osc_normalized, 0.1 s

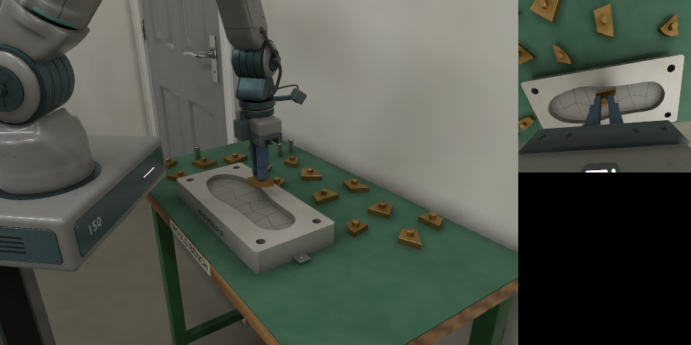R 372 215 878, 0 0 -100, 60 -80 0, 12. Base. Camera 531 -580 1231, -18 90 -40, 98 18 -4

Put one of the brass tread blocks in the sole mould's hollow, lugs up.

[0.053, -0.152, -0.002, 0.002, 0.003, 0.029, 0.99, 0.000, 0.000, 0.000]
